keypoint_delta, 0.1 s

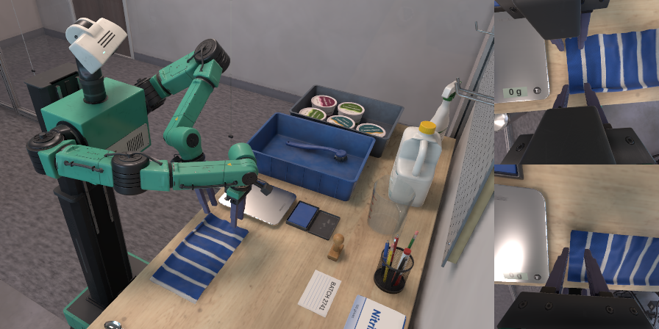R -8 859 866, -5 100 -1, -48 -3 -88, 30. L -92 843 907, 28 94 -18, -49 -3 -87, 30. Camera 1807, 2 60 80, 100 -3 0

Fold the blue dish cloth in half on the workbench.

R497520507498500497498498497 L510526505498498495498500495
